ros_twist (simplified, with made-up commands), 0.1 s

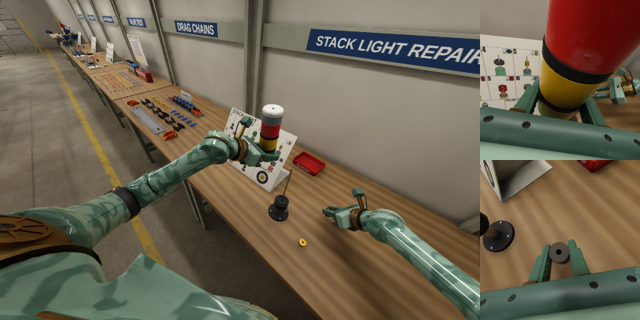R 551 -164 78, 51 45 -73, 66 -75 0, 27. L 530 108 311, 71 -57 -43, -62 -78 1, 55. Base. Camera 100 33 668, 67 29 -68, 40 -92 0

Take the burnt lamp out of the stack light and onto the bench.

right_twist: {linear: {x: 0.000, y: -0.011, z: -0.130}, angular: {x: -0.01, y: 0.00, z: -0.06}}
right_gripper: {position: 0.000}
left_twist: {linear: {x: 0.000, y: 0.000, z: 0.000}, angular: {x: 0.00, y: 0.00, z: 0.00}}
left_gripper: {position: 0.046}
cmd_vel: {linear: {x: 0.000, y: 0.000}, angular: {z: 0.00}}
